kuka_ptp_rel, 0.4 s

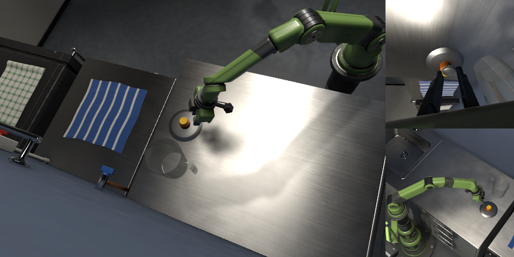R joints 1 49 61 -23 55 6, 619 -41 84, 38 -12 -92, 30 95 0, 29. Camera 623 371 977, 2 -40 -92, -90 40 -19

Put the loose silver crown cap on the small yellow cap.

PTP_REL {A1 2.88, A2 12.52, A3 -23.33, A4 -1.34, A5 12.63, A6 -9.16}
GRIP(0.4)
